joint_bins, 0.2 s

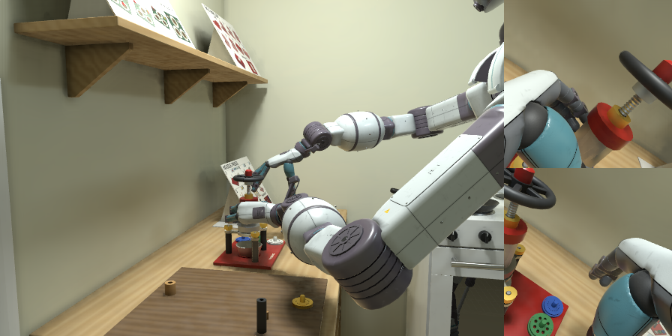R joints 82 65 -75 107 49 -45 41, 756 -314 195, 17 4 -98, 96 22 17, 119, tips 21 -14 152, 30 130 154, 6 130 154. L joints 60 26 -70 98 -17 -44 148, 779 -128 147, 45 -83 -34, -88 -48 -1, 68, tips 21 -14 153, 29 -102 155, 5 -102 154. Torso joints 519. Base. Camera 281 1089 457, 37 -92 -12, -93 -37 -1

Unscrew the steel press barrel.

128 128 128 128 128 128 128 255 128 128 128 128 128 128 128 128 128 140 136 119 121 148 162 119 146 128 128 128 128 128 128 128 128 128 128 128 128 128
